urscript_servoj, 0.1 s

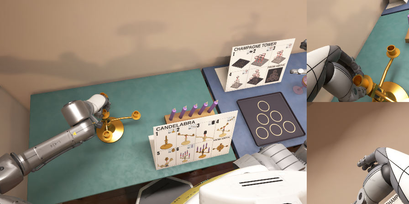R joints -17 37 80 116 -84 62 -138, 316 -592 559, 86 50 -11, 51 -80 30, 104, tips 9 -10 133, 25 112 135, 7 113 135, -11 113 131. L joints 84 65 -100 121 58 -30 39, 599 129 252, 0 0 -100, -60 80 0, 19, tips 15 -31 134, 25 -67 135, 7 -66 135, -11 -44 64. Torso joints 856. Base. Camera 185 170 1123, 36 -28 -89, -50 -86 7
servoj([-0.2987, 0.6414, 1.3881, 2.0304, -1.4587, 1.0769, -2.4027]) # right
rq_move(0) # right
set_thumb([0.009, -0.010, 0.133]) # right
set_index([0.025, 0.112, 0.135]) # right
set_middle([0.007, 0.113, 0.135]) # right
set_ring([-0.011, 0.113, 0.131]) # right
servoj([1.4600, 1.1268, -1.7496, 2.1154, 1.0105, -0.5259, 0.6821]) # left
rq_move(208) # left
set_thumb([0.015, -0.031, 0.134]) # left
set_index([0.025, -0.067, 0.135]) # left
set_middle([0.007, -0.066, 0.135]) # left
set_ring([-0.011, -0.044, 0.064]) # left
set_torso([0.856])
set_base([0.000, 0.000, 0.0000])

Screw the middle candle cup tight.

servoj([-0.2982, 0.6410, 1.3873, 2.0294, -1.4588, 1.0769, -2.4037]) # right
servoj([1.4696, 1.1251, -1.7559, 2.1128, 1.0306, -0.5184, 0.6623]) # left
rq_move(243) # left
set_thumb([0.015, -0.038, 0.133]) # left
set_index([0.025, -0.063, 0.134]) # left
set_middle([0.007, -0.063, 0.134]) # left
set_ring([-0.011, -0.043, 0.065]) # left
set_base([0.000, 0.000, -0.0002])
